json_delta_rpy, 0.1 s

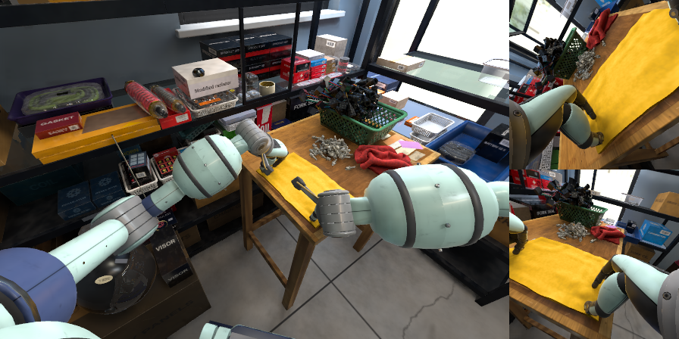R 493 -79 736, 23 26 -94, 74 -67 0, 16, tips 15 25 124, 15 70 125, 7 43 74, -10 40 66. L 646 77 736, 23 25 -94, -73 68 0, 16, tips 15 -25 124, 15 -69 125, 7 -43 74, -10 -40 66. Camera 126 17 1206, 72 15 -68, 21 -98 0

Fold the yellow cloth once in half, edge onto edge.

{"left": {"grip": 0.10, "thumb": {"thumb_x": 0.7, "thumb_y": -4.2, "thumb_z": -1.1}, "index": {"index_x": 0.8, "index_y": 3.7, "index_z": -1.0}, "middle": {"middle_x": 0.9, "middle_y": 0.2, "middle_z": -2.9}, "ring": {"ring_x": 0.0, "ring_y": -0.1, "ring_z": -2.2}}}
